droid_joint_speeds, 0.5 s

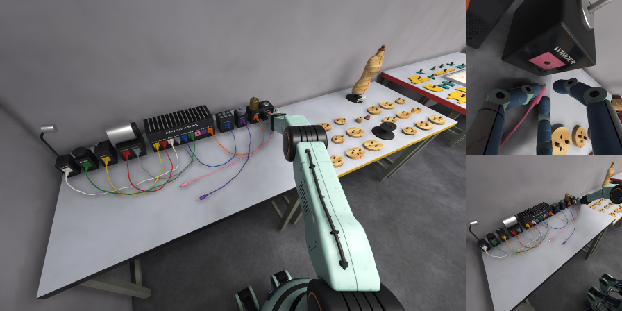R joints 22 69 47 87 -6 -19, 777 -371 20, 71 -44 -55, -22 -88 42, 18, tips 0 -14 147, 20 11 147, -12 7 147. Torso joints 255. Base. Camera 47 181 681, 62 -24 -75, -37 -93 0

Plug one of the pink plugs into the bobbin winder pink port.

[0.00, -0.04, 0.06, -0.18, 0.00, 0.18, 0.98, 0.000, 0.004, -0.002, 0.000, 0.000, 0.000, -0.002, -0.002, -0.001, 0.000, 0.000, 0.000, 0.000]
